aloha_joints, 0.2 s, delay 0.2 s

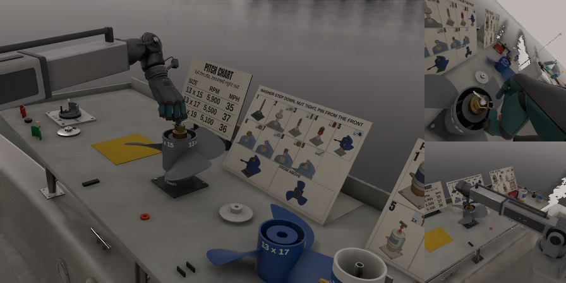R joints 6 93 223 -36 -100 99, 724 -186 1025, 0 0 -100, -34 -94 0, 9, tips 17 28 104, 18 68 105, 6 36 86, -9 32 78, -18 32 70. Torso joints 694. Base. Camera -207 -883 1470, 79 48 -39, 53 -85 4
[0.110, 1.615, 0.223, -0.636, -1.745, 1.735, 0.10, 0.017, 0.028, 0.104, 0.018, 0.068, 0.105, 0.006, 0.036, 0.086, -0.009, 0.032, 0.078, -0.018, 0.032, 0.070, 0.694, 0.000, 0.000, 0.000]

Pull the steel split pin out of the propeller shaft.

[0.110, 1.603, 0.222, -0.633, -1.735, 1.742, 0.10, 0.018, 0.028, 0.104, 0.018, 0.068, 0.105, 0.006, 0.036, 0.087, -0.009, 0.032, 0.078, -0.018, 0.032, 0.071, 0.694, 0.000, 0.000, 0.000]
